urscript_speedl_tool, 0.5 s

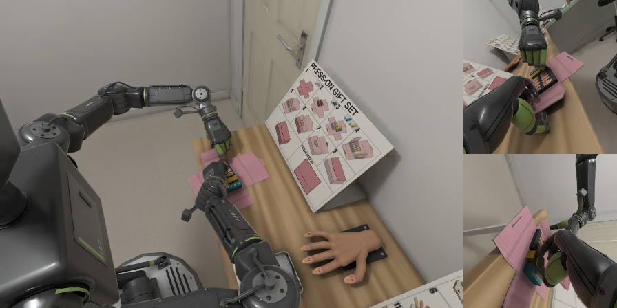R -34 729 486, 46 81 36, -50 -10 86, 0, tips 17 41 104, 20 51 105, 7 45 63, -10 41 56, -22 41 51. L -59 741 604, 12 97 -23, -43 25 87, 18, tips 17 -24 107, 17 -70 107, 6 -44 74, -10 -40 66, -22 -39 60. Base. Camera 1548, -1 77 64, 100 2 0

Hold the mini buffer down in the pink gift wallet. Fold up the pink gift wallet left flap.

speedl(in_tool([0.000, 0.000, 0.000, 0.00, 0.00, 0.00]), a=5) # right
rq_move(255) # right
set_thumb([0.000, 0.000, 0.000]) # right
set_index([0.000, 0.000, 0.000]) # right
set_middle([0.000, 0.000, 0.000]) # right
set_ring([0.002, 0.003, -0.001]) # right
set_little([0.000, 0.000, 0.000]) # right
speedl(in_tool([0.000, -0.004, -0.002, -0.01, -0.01, -0.01]), a=5) # left
rq_move(206) # left
set_thumb([-0.002, 0.000, -0.002]) # left
set_index([0.000, 0.000, 0.000]) # left
set_middle([0.000, 0.000, 0.000]) # left
set_ring([0.000, 0.000, 0.000]) # left
set_little([0.000, 0.000, 0.000]) # left
set_base([0.000, 0.000, 0.000])
